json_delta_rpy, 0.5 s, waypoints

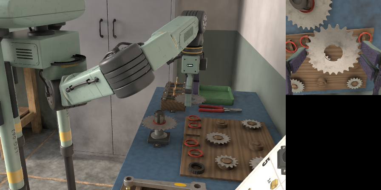R 587 163 127, 1 0 -100, -7 100 0, 99. Base. Camera 733 -738 459, -31 89 -34, 95 32 0

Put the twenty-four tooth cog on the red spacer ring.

{"arm": {"position": {"x": -79.1, "y": -64.3, "z": -3.1}, "rotation": {"roll": -0.3, "pitch": 0.6, "yaw": -2.3}, "grip": 0.73}, "base": {"forward": -0.1, "left": -0.1, "turn_left": 0.0}}
